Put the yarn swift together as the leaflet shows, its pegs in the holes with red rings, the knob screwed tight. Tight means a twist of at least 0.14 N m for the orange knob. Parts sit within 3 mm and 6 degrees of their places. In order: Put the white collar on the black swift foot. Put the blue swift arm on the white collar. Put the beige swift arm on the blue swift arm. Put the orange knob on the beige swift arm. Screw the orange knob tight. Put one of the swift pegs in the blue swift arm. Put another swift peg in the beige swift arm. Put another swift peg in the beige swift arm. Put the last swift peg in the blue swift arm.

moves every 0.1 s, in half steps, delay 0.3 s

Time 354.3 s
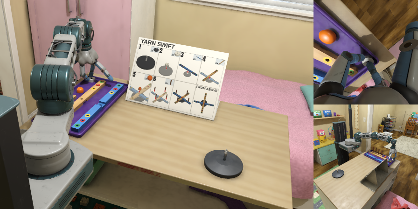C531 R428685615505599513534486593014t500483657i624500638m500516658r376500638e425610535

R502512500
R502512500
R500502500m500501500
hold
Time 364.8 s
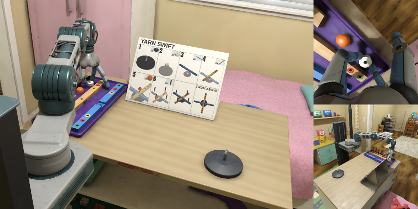C531 R429688607500600501534499594032t500475657i598500656m500527657r399500654e429610536

R504460494
R506450482498500500500
R513444468
R521442451500504500500
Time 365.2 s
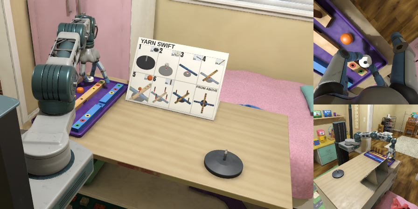C531 R429681607500600501534499594032t500475657i597500656m500527657r401500655e429607535

R532446435500508500500
R542452425498512500500
R550460421498512500500
R558468420498510500500
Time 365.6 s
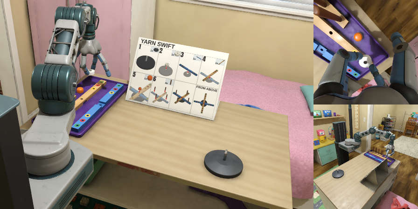C531 R433667599500600501536499593032t500475657i597500656m500527657r401500655e430591529

R562476418498510500500
R566486420496510500500
R570494422496510500500
R572498422498512500500
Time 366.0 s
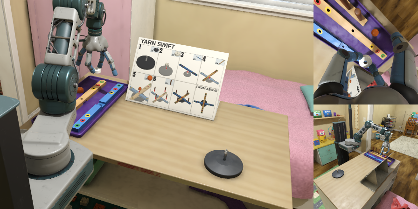C531 R444658582500600501543499590032t500476657i597500656m500527657r401500655e435572515

R572500422498512500500
R572502424498510500500
R572504426498510500500
R574506426498510500500
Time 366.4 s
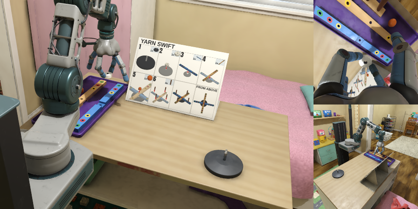C531 R458655565500600501550499587032t500476657i597500656m500527657r401500655e440563501

R574506426498510500500
R576506428498510500500
R576504430498512500500
R578504428498512500500
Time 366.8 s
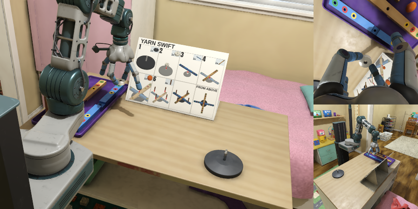C531 R474654548500600501556499583032t500476657i597500656m500527657r401500655e446559490

R578506428498510500500
R578506430498510500500
R580508434500510500500
R582510436500512500500
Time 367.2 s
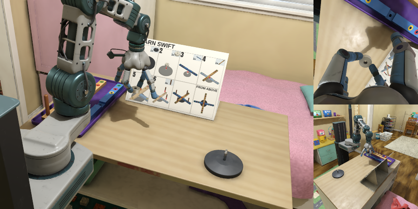C531 R490653533500600500563500578032t500476657i597500656m500527657r401500655e451557482

R582512436498512500500
R582512438498510500500
R582510440500510498500
R586510438500510498500
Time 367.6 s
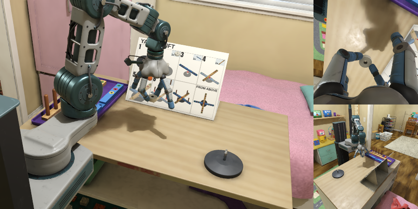C531 R508653518500600500569500572032t500476657i597500656m500527657r401500655e458556476

R588510438500510500500
R588510440500512500500
R588510442500512498500
R586512442500510498500
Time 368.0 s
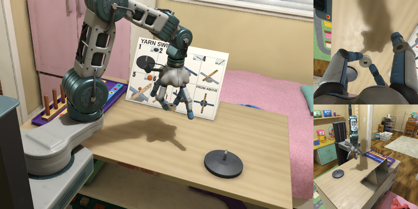C531 R526654505500600500574500567032t500476657i597500656m500527657r401500655e469557473

R586514442500510498500
R585514444500510500500
R583514446500508500500
R575514452
